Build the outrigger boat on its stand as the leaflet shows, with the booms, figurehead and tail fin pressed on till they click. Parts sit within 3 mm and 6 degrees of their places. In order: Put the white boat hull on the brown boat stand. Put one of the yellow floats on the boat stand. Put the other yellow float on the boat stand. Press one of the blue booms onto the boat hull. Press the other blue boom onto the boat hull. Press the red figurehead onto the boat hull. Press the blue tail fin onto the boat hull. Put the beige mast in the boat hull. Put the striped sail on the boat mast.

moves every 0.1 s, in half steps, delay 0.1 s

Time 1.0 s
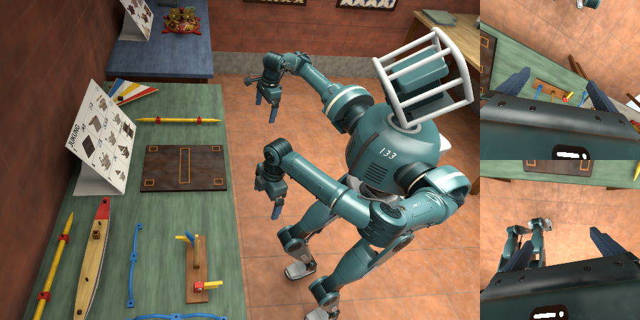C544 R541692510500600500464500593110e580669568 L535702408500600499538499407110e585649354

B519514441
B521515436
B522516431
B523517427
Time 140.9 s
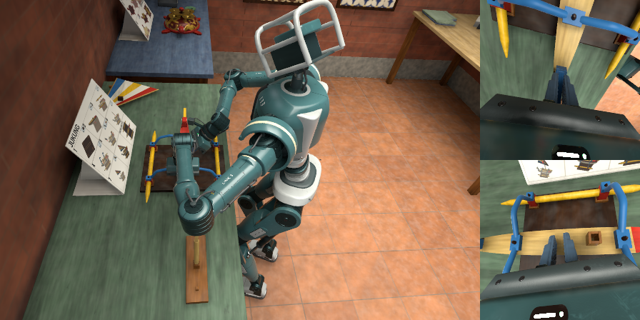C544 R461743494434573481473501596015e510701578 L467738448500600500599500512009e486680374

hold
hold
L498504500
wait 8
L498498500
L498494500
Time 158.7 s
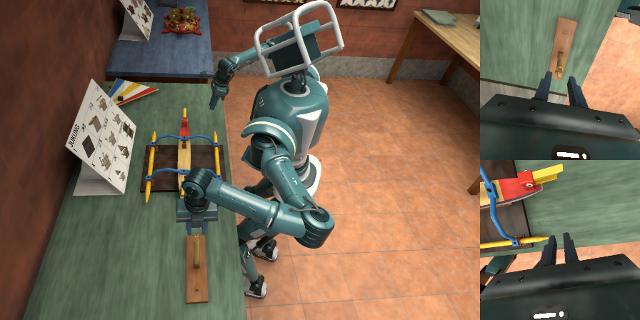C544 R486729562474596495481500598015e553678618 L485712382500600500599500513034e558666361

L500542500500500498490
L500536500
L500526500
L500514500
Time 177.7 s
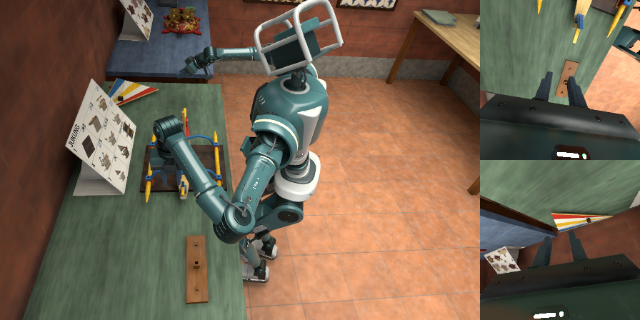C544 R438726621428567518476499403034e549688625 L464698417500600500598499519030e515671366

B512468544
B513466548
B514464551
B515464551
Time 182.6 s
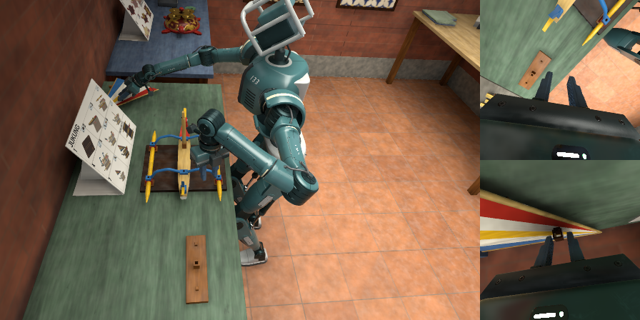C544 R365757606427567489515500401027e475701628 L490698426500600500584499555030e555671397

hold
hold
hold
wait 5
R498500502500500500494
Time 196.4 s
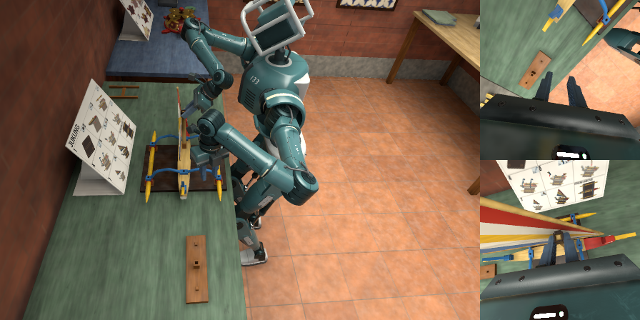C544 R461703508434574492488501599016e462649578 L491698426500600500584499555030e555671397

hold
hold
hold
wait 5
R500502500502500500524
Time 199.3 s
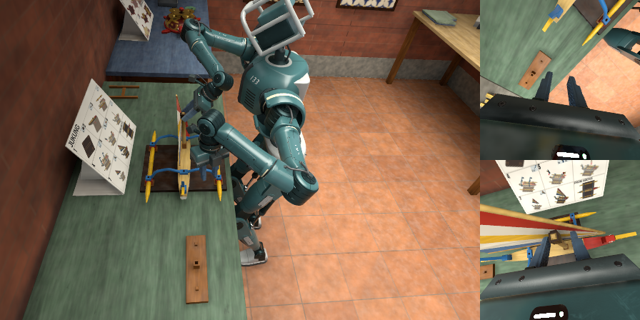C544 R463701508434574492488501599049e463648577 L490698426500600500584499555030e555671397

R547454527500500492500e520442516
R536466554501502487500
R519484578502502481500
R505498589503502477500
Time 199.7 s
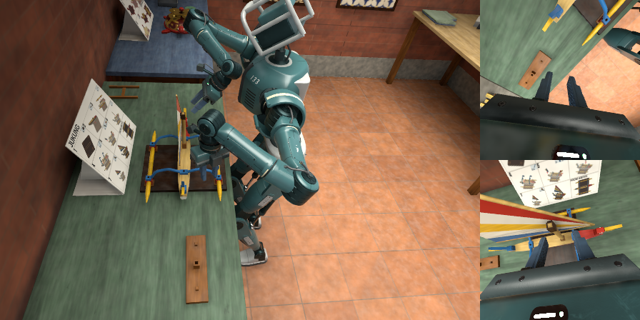C544 R471694516439579492489501599049e465640587 L491698426500600501584499555030e555670397

R497504591503502475504
R491506592504502472500
R487508593504500472497
R485510591504500472500
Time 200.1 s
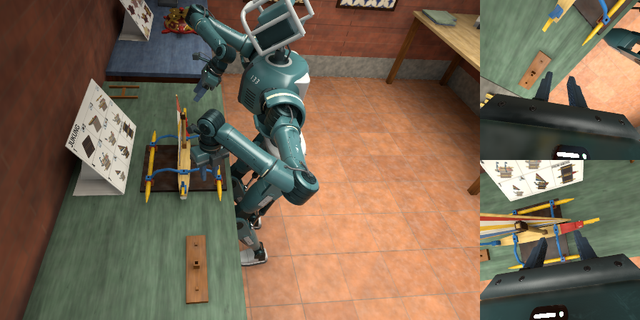C544 R470694535454589494490501599052e466646611 L491698426500600501584499555030e555670397

R482510588504500472500
R477508585503500477500
R473510584502500481500
R469514582502502483500
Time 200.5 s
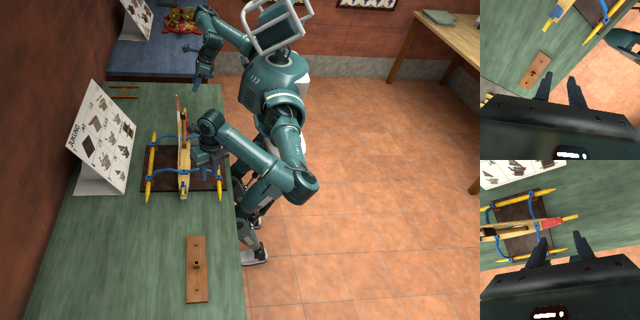C544 R466696553471595496489501599050e474655632 L490698426500600501584499555030e555670397

R464516581503502485500
R462516580503500485500
R460516578503500487500
R459518576502500491500
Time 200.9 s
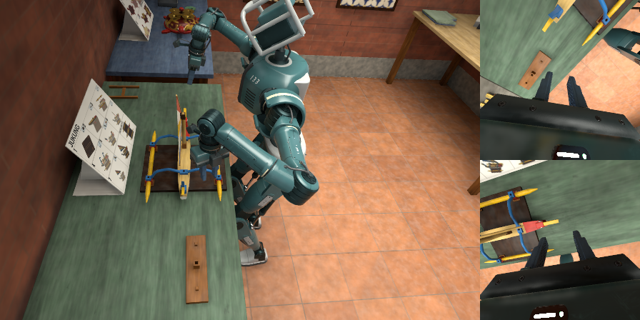C544 R457699572483599497490501599050e484662645 L491698426500600501584499555030e555670397

R458518570501500494500
R463516557e532508526
R472512539502500498500
R484506520
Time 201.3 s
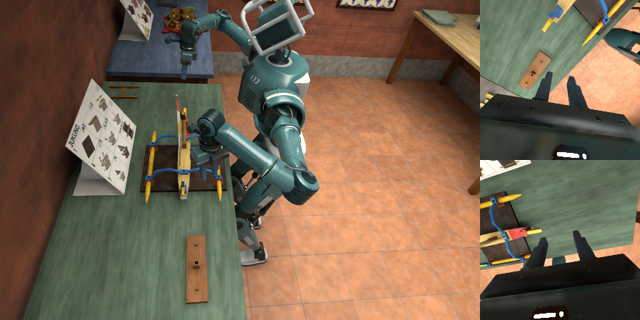C544 R450703584486599497490501599050e491665651 L490698426500600500584499555030e555670397

hold
hold
hold
hold
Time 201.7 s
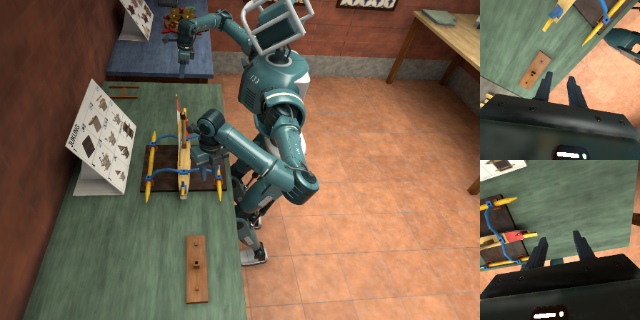C544 R449703585487599498490501599050e491665651 L491698426500600500584499555030e555670397

hold
hold
hold
hold
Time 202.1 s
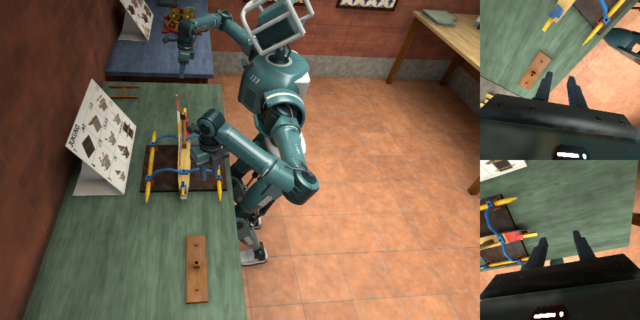C544 R449703585487599498490501599050e491665651 L491698426500600500584499555030e555670397

hold
hold
hold
hold
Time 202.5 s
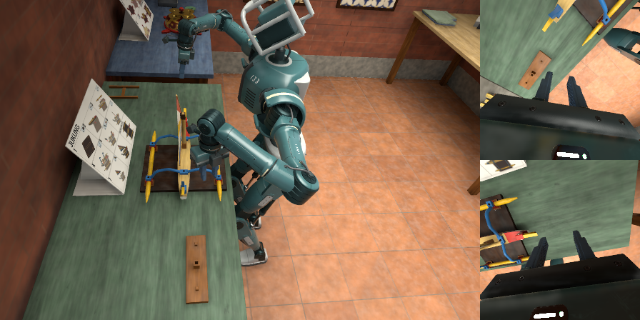C544 R449703585487599498490501599050e491665651 L491698426500600500584499555030e555670397

done
